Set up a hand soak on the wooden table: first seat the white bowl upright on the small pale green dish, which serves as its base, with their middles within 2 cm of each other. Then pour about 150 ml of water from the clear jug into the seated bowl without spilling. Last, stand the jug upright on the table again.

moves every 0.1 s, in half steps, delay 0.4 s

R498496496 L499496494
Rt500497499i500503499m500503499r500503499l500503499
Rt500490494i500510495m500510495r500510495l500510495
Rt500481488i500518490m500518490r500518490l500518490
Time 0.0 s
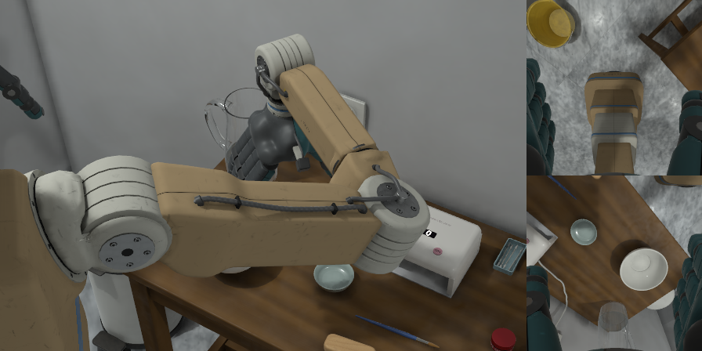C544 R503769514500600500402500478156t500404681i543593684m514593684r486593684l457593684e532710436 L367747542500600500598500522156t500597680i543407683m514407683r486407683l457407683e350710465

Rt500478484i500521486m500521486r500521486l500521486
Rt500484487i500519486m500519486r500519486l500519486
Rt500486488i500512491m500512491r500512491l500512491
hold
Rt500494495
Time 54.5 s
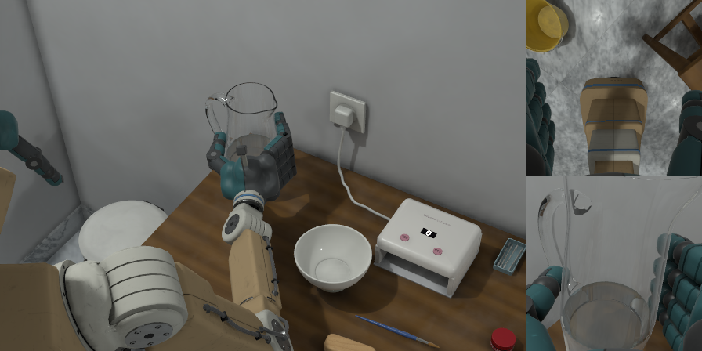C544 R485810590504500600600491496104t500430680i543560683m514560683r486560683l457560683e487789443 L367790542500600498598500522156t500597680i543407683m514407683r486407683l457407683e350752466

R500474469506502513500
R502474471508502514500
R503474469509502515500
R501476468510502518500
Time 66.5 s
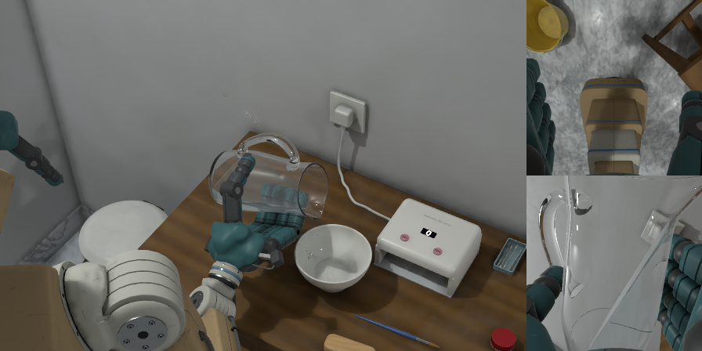C544 R492799545540465585552585510104t500431680i543561683m514561683r486561683l457561683e477799409 L367790542500600499598500522156t500597680i543407683m514407683r486407683l457407683e350751466

Rt500525501
hold
hold
hold
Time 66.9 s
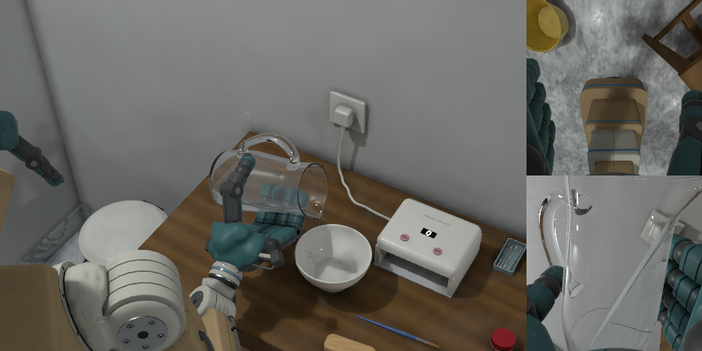C544 R492799545540465585552585510104t500431680i543561683m514561683r486561683l457561683e477799409 L367790542500600499598500522156t500597680i543407683m514407683r486407683l457407683e350751466

hold
hold
hold
hold
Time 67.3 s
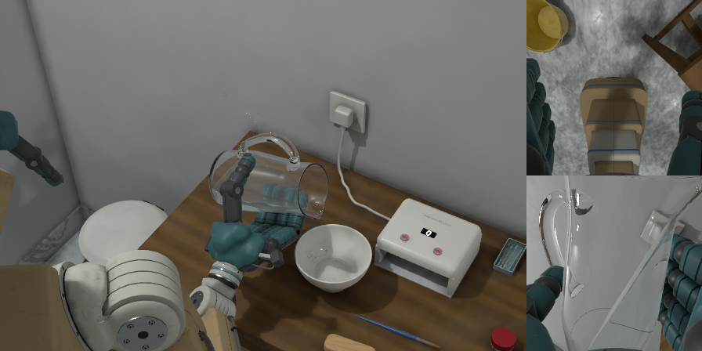C544 R492799545540465585552585510104t500431680i543561683m514561683r486561683l457561683e477799409 L367790542500600499598500522156t500597680i543407683m514407683r486407683l457407683e350751466

hold
hold
hold
hold
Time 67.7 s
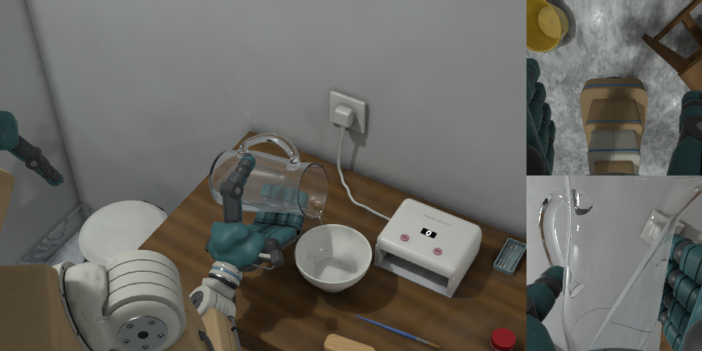C544 R492799545540465585552585510104t500431680i543561683m514561683r486561683l457561683e477799409 L367790542500600499598500522156t500597680i543407683m514407683r486407683l457407683e350751466

hold
hold
hold
hold
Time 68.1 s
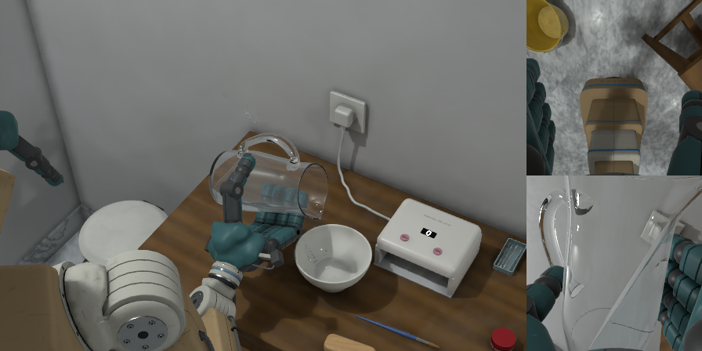C544 R492799545540465585552585510104t500431680i543561683m514561683r486561683l457561683e477799409 L367790542500600499598500522156t500597680i543407683m514407683r486407683l457407683e350751466

hold
hold
hold
hold
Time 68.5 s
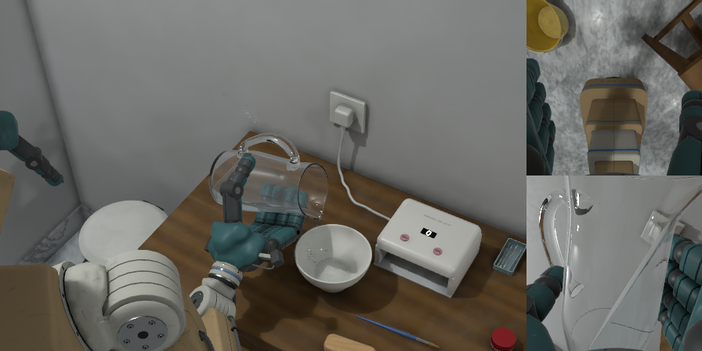C544 R492799545540465585552585510104t500431680i543561683m514561683r486561683l457561683e477799409 L367790542500600499598500522156t500597680i543407683m514407683r486407683l457407683e350751466

hold
hold
hold
hold
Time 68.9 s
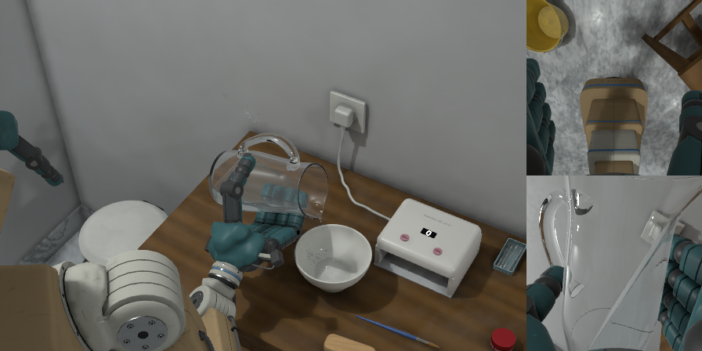C544 R492799545540465585552585510104t500431680i543561683m514561683r486561683l457561683e477799409 L367790542500600499598500522156t500597680i543407683m514407683r486407683l457407683e350751466

hold
hold
hold
hold
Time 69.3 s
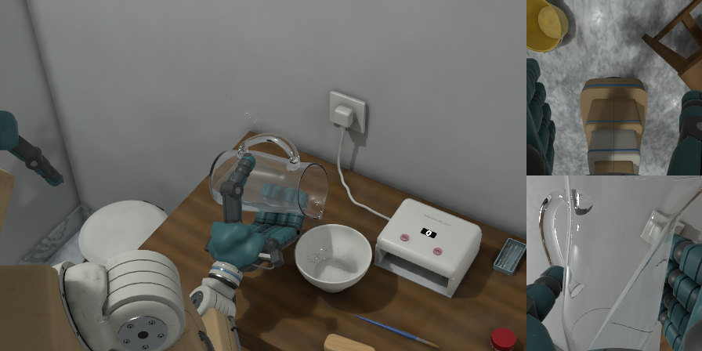C544 R492799545540465585552585510104t500431680i543561683m514561683r486561683l457561683e477799409 L367790542500600499598500522156t500597680i543407683m514407683r486407683l457407683e350751466

hold
hold
hold
hold
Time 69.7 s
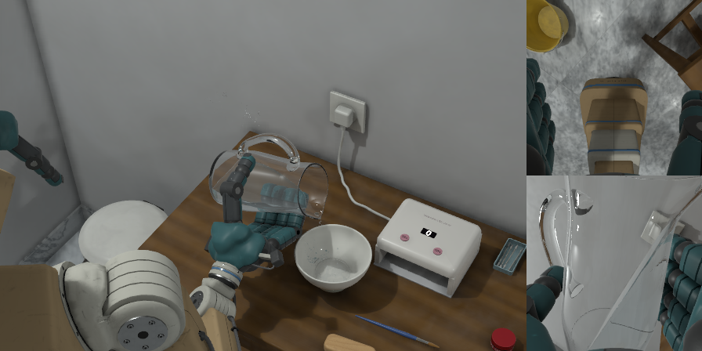C544 R492799545540465585552585510104t500431680i543561683m514561683r486561683l457561683e477799409 L367790542500600499598500522156t500597680i543407683m514407683r486407683l457407683e350751466

hold
R498490499503500502500
hold
R498490499502500504500
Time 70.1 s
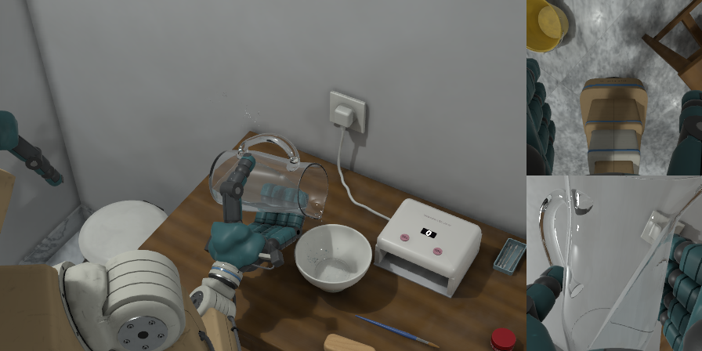C544 R492799545540465585552585510104t500431680i543561683m514561683r486561683l457561683e477799409 L367790542500600499598500522156t500597680i543407683m514407683r486407683l457407683e350751466

R501490498
R501488498502500504500
R499488497504500505500
R498488499504500505500
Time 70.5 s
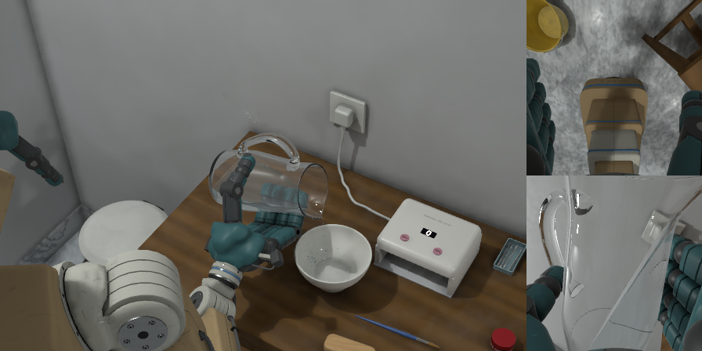C544 R492799545540465584551585511104t500431680i543561683m514561683r486561683l457561683e477799409 L367790542500600499598500522156t500597680i543407683m514407683r486407683l457407683e350751466

R498488499504500505500
hold
R498488499502500504500
R499488497502500504500
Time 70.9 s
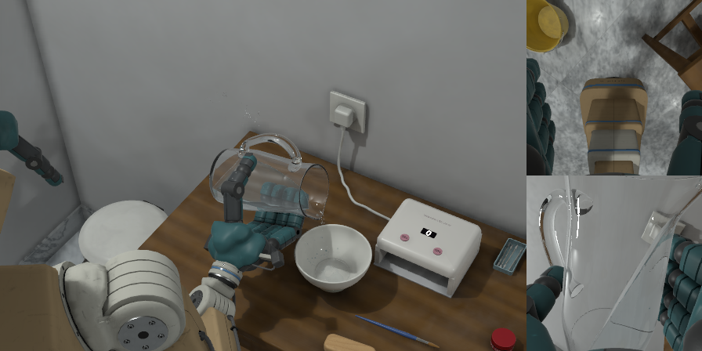C544 R492798545541464584550586512104t500431680i543561683m514561683r486561683l457561683e477799409 L367790542500600499598500522156t500597680i543407683m514407683r486407683l457407683e350751466

R499488497502500504500
R499490497502500504500
hold
hold
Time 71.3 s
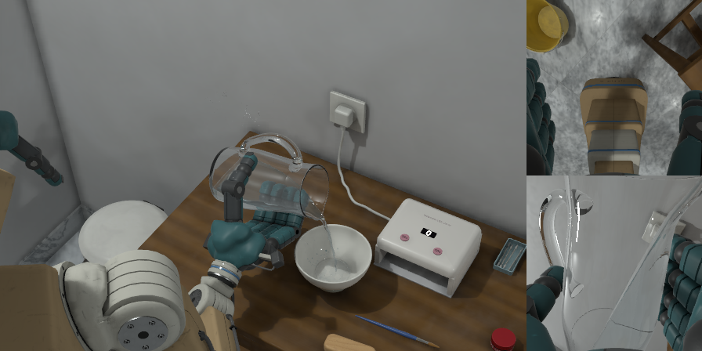C544 R492798545542464583548587513104t500431680i543561683m514561683r486561683l457561683e476800409 L367790542500600499598500522156t500597680i543407683m514407683r486407683l457407683e350751466

hold
hold
hold
hold
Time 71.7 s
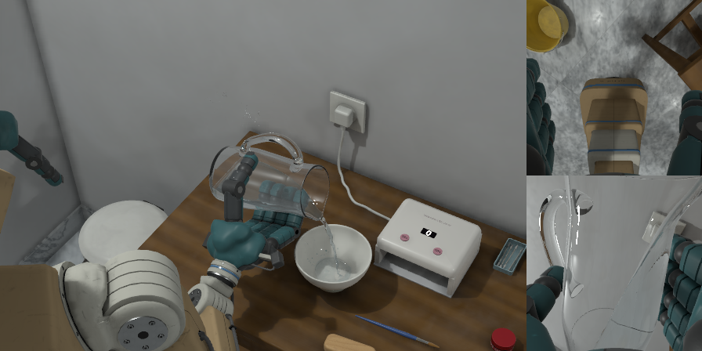C544 R493797545542464583546587514104t500431680i543561683m514561683r486561683l457561683e476800409 L367790542500600499598500522156t500597680i543407683m514407683r486407683l457407683e350751466

hold
hold
hold
hold
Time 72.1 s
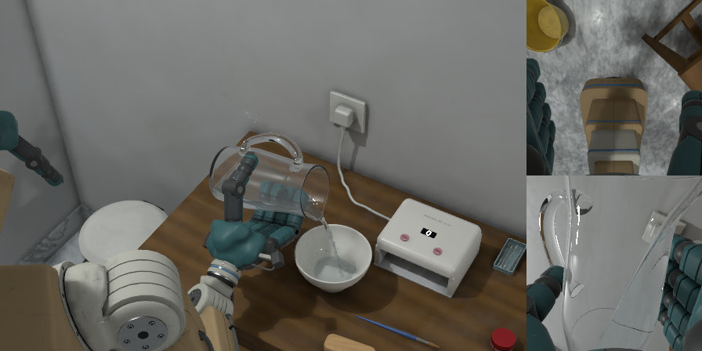C544 R493797545542464583546587514104t500431680i543561683m514561683r486561683l457561683e476800409 L367790542500600499598500522156t500597680i543407683m514407683r486407683l457407683e350751466

hold
hold
hold
hold
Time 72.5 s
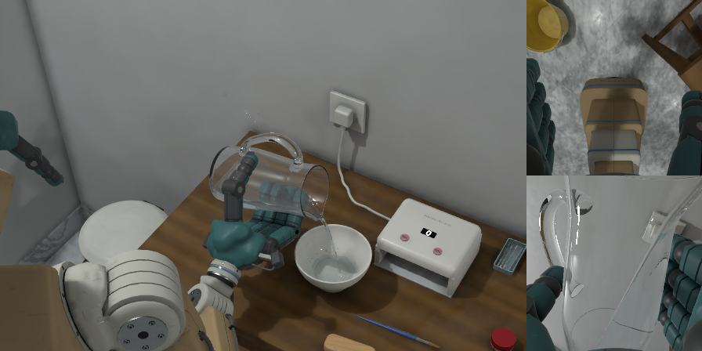C544 R493797545542464583546587514104t500431680i543561683m514561683r486561683l457561683e476800409 L367790542500600499598500522156t500597680i543407683m514407683r486407683l457407683e350751466

hold
hold
hold
hold
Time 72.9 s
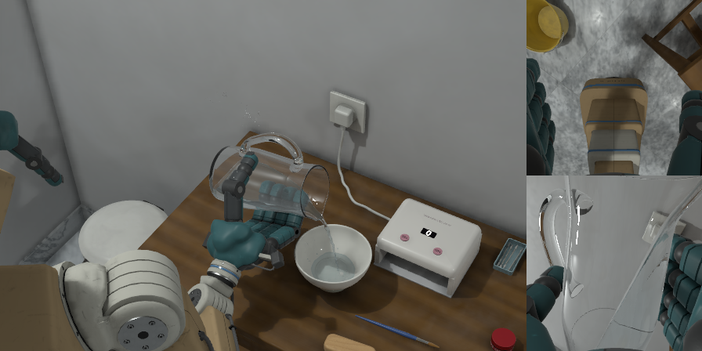C544 R493797545542464583546587514104t500431680i543561683m514561683r486561683l457561683e476800409 L367790542500600499598500522156t500597680i543407683m514407683r486407683l457407683e350751466

hold
hold
hold
hold
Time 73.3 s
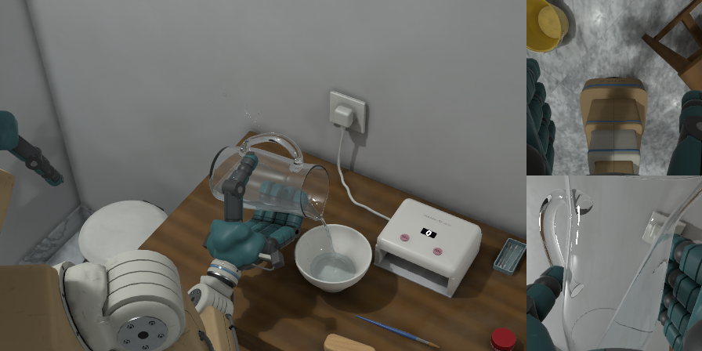C544 R493797545542464583546587514104t500431680i543561683m514561683r486561683l457561683e476800409 L367790542500600499598500522156t500597680i543407683m514407683r486407683l457407683e350751466

hold
hold
hold
hold
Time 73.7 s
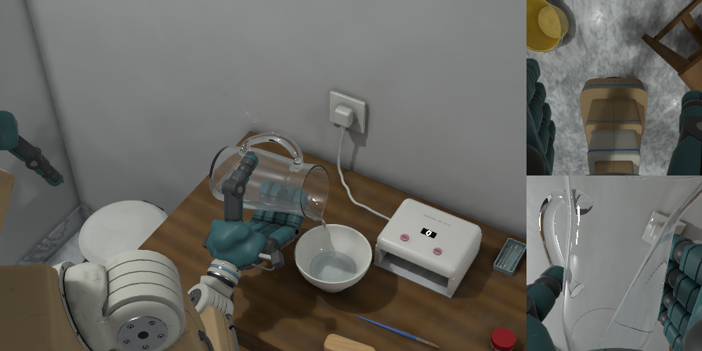C544 R493797545542464583546587514104t500431680i543561683m514561683r486561683l457561683e476800409 L367790542500600499598500522156t500597680i543407683m514407683r486407683l457407683e350751466

hold
hold
hold
hold
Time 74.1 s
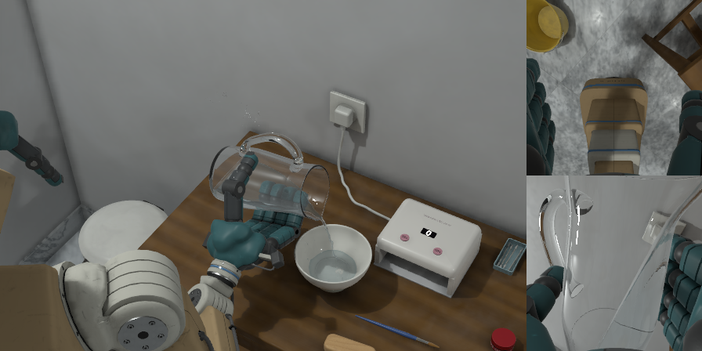C544 R493797545542464583546587514104t500431680i543561683m514561683r486561683l457561683e476800409 L367790542500600499598500522156t500597680i543407683m514407683r486407683l457407683e350751466

hold
hold
hold
hold
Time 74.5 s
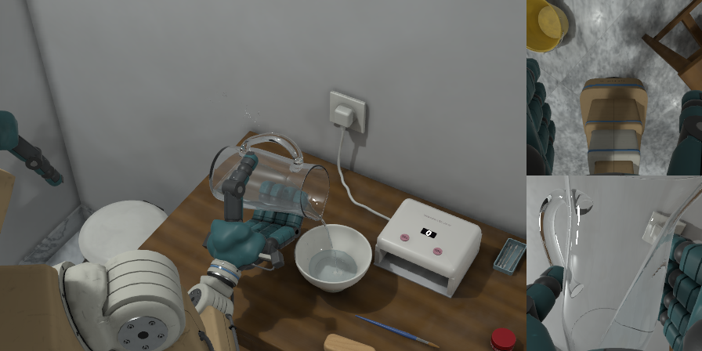C544 R493797545542464583546587514104t500431680i543561683m514561683r486561683l457561683e476800409 L367790542500600499598500522156t500597680i543407683m514407683r486407683l457407683e350751466

hold
hold
hold
R499492497
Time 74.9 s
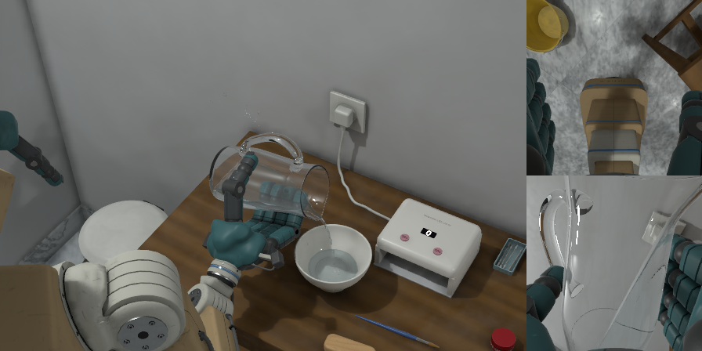C544 R493797545542464583546587514104t500431680i543561683m514561683r486561683l457561683e476800409 L367790542500600499598500522156t500597680i543407683m514407683r486407683l457407683e350751466

hold
hold
hold
hold
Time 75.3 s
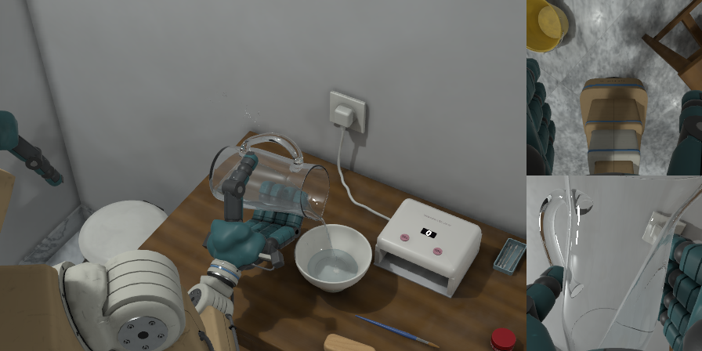C544 R493797545542464583546587514104t500431680i543561683m514561683r486561683l457561683e476800409 L367790542500600499598500522156t500597680i543407683m514407683r486407683l457407683e350751466

hold
hold
hold
hold
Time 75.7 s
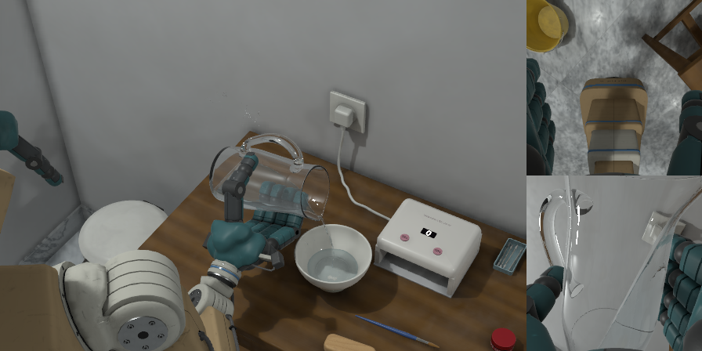C544 R493798544542464583546587514104t500431680i543561683m514561683r486561683l457561683e476800409 L367790542500600499598500522156t500597680i543407683m514407683r486407683l457407683e350751466

hold
hold
hold
hold
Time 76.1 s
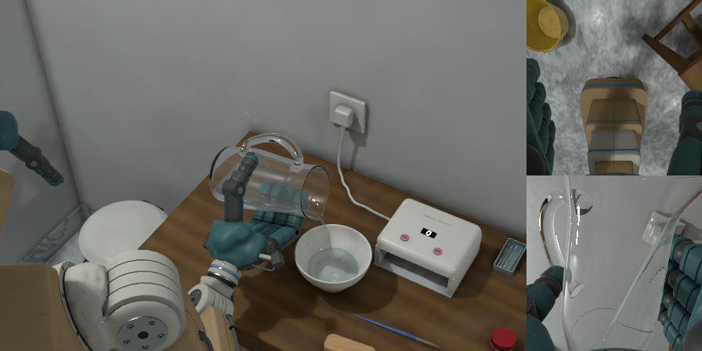C544 R493798544542464583546587514104t500431680i543561683m514561683r486561683l457561683e476800409 L367790542500600499598500522156t500597680i543407683m514407683r486407683l457407683e350751466

hold
hold
hold
hold
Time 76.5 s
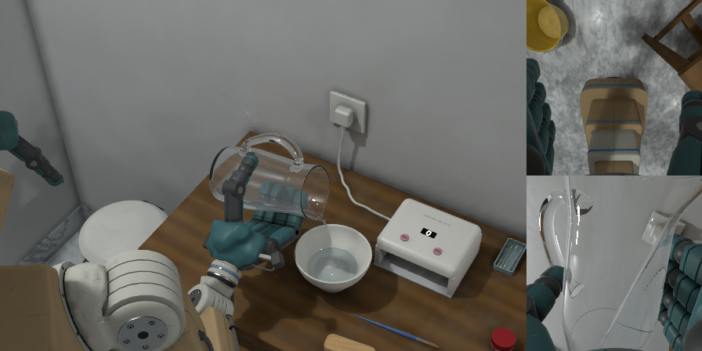C544 R493798544542464583546587514104t500431680i543561683m514561683r486561683l457561683e476800409 L367790542500600499598500522156t500597680i543407683m514407683r486407683l457407683e350751466

hold
hold
hold
hold
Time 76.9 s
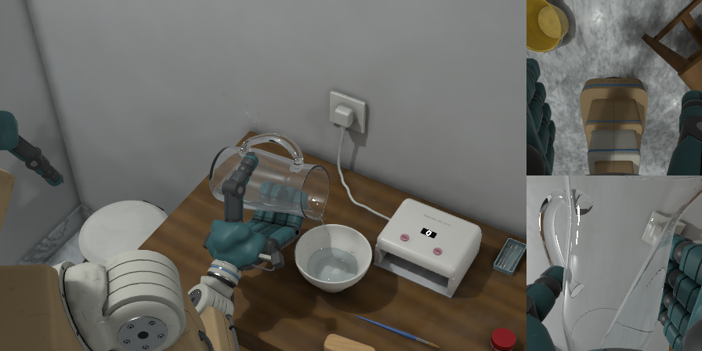C544 R493798544542464583546587514104t500431680i543561683m514561683r486561683l457561683e476800409 L367790542500600499598500522156t500597680i543407683m514407683r486407683l457407683e350751466

hold
hold
hold
hold
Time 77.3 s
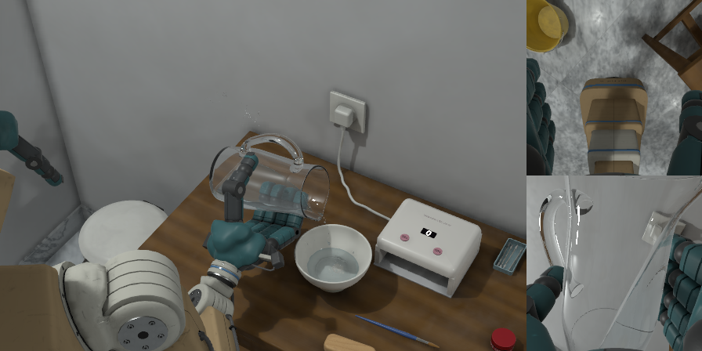C544 R493798544542464583546587514104t500431680i543561683m514561683r486561683l457561683e476800409 L367790542500600499598500522156t500597680i543407683m514407683r486407683l457407683e350751466

hold
hold
hold
hold
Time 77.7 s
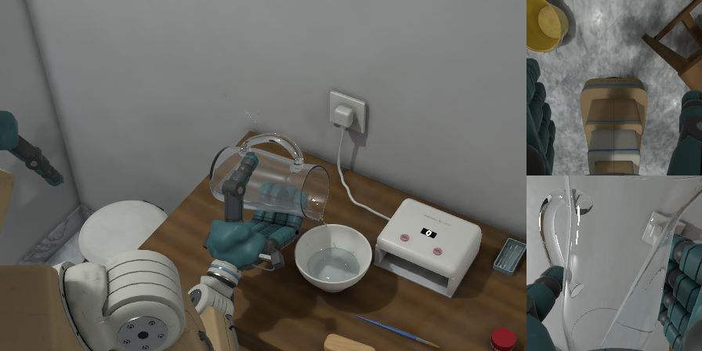C544 R493798544542464583546587514104t500431680i543561683m514561683r486561683l457561683e476800409 L367790542500600499598500522156t500597680i543407683m514407683r486407683l457407683e350751466

hold
hold
hold
hold
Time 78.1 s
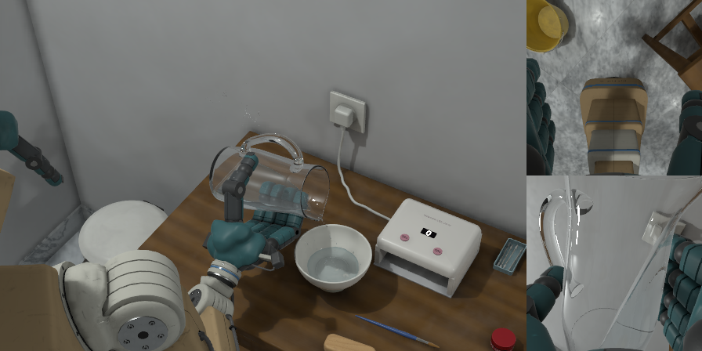C544 R493798544542464583546587514104t500431680i543561683m514561683r486561683l457561683e476800409 L367790542500600499598500522156t500597680i543407683m514407683r486407683l457407683e350751466

hold
hold
hold
hold
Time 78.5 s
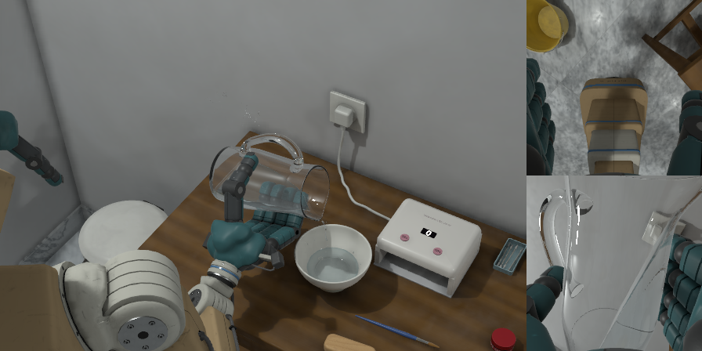C544 R493798544542464583546587514104t500431680i543561683m514561683r486561683l457561683e476800409 L367790542500600499598500522156t500597680i543407683m514407683r486407683l457407683e350751466

hold
hold
hold
hold
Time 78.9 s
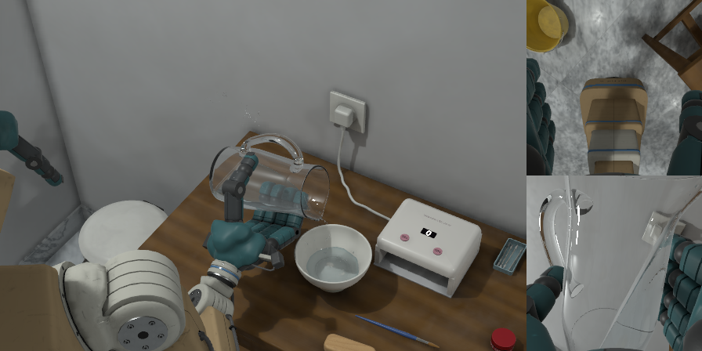C544 R493798544542464583546587514104t500431680i543561683m514561683r486561683l457561683e476800409 L367790542500600499598500522156t500597680i543407683m514407683r486407683l457407683e350751466

hold
hold
hold
hold
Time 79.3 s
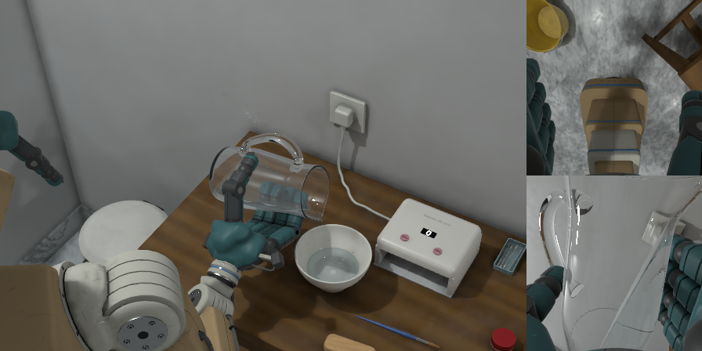C544 R493798544542464583546587514104t500431680i543561683m514561683r486561683l457561683e476800409 L367790542500600499598500522156t500597680i543407683m514407683r486407683l457407683e350751466

hold
hold
hold
hold
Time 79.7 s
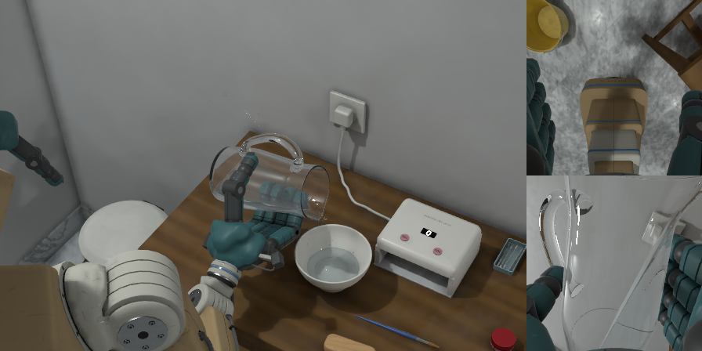C544 R493798544542464583546587514104t500431680i543561683m514561683r486561683l457561683e476800409 L367790542500600499598500522156t500597680i543407683m514407683r486407683l457407683e350751466

hold
hold
hold
hold
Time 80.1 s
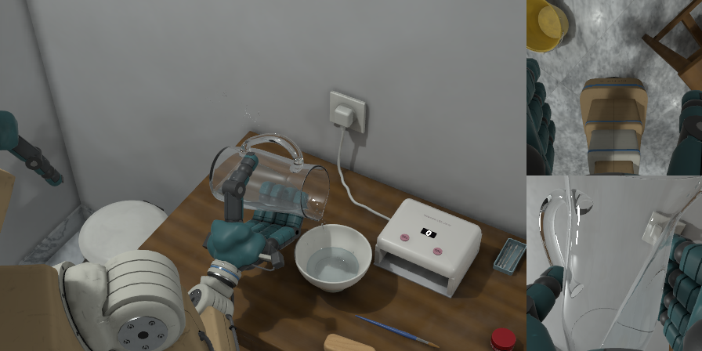C544 R493798544542464583546587514104t500431680i543561683m514561683r486561683l457561683e476800409 L367790542500600499598500522156t500597680i543407683m514407683r486407683l457407683e350751466

hold
R498490499502500504500
R500490500
R501490498502500504500
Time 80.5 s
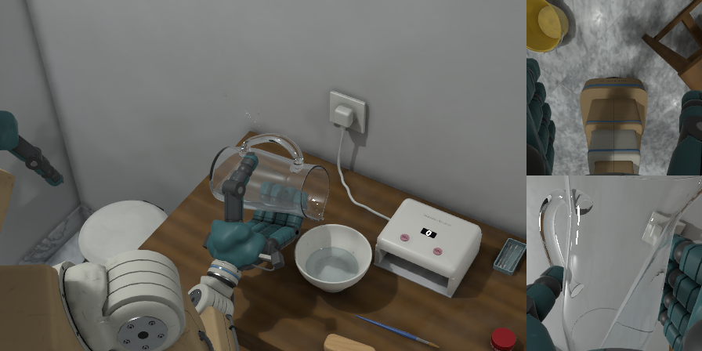C544 R493798544542464583546587514104t500431680i543561683m514561683r486561683l457561683e476800409 L367790542500600499598500522156t500597680i543407683m514407683r486407683l457407683e350751466

R501490498502500504500
R499488497504500505500
hold
hold
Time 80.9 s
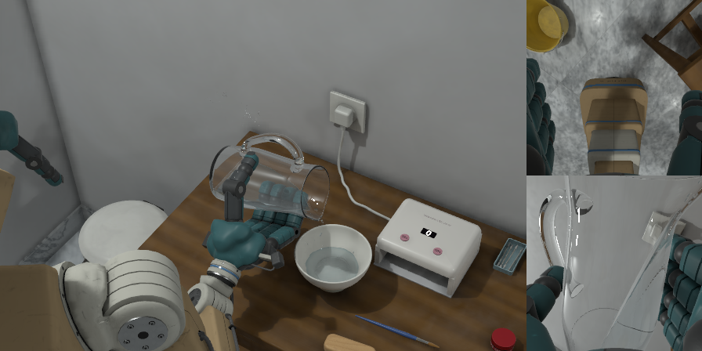C544 R493797545543464583545588514104t500431680i543561683m514561683r486561683l457561683e476800410 L367790542500600499598500522156t500597680i543407683m514407683r486407683l457407683e350751466

hold
hold
hold
hold
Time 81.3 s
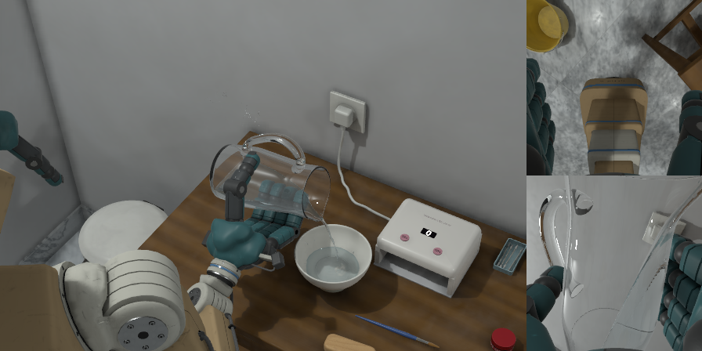C544 R493797544544464583544589516104t500431680i543561683m514561683r486561683l457561683e476800410 L367790542500600499598500522156t500597680i543407683m514407683r486407683l457407683e350751466

hold
hold
hold
hold
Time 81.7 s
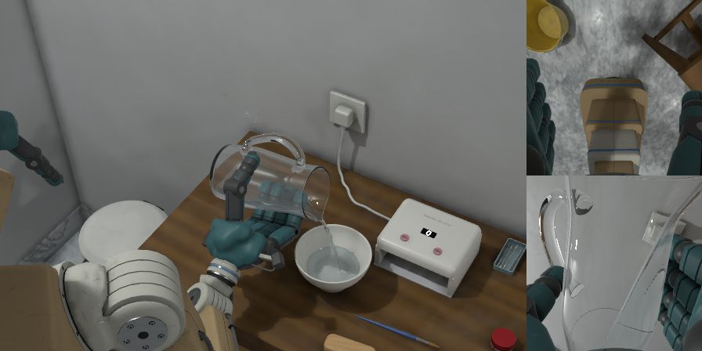C544 R493797544544464582544589516104t500431680i543561683m514561683r486561683l457561683e476800410 L367790542500600499598500522156t500597680i543407683m514407683r486407683l457407683e350751466

hold
hold
hold
hold
